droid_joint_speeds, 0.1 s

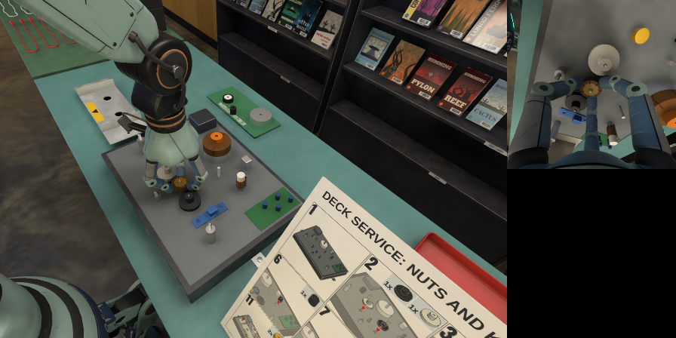R joints -8 -5 135 -2 38 14, 285 40 870, 0 0 -100, 100 -8 0, 29, tips 0 -24 146, 18 11 146, -19 12 146. Torso joints 155. Base. Camera 138 -286 1295, 49 45 -75, 72 -69 6

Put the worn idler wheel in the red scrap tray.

[-0.01, -0.04, -0.03, 0.00, 0.07, 0.01, 0.90, 0.000, 0.000, 0.000, 0.000, 0.000, 0.000, 0.000, 0.000, 0.000, 0.000, 0.000, 0.000, 0.00]
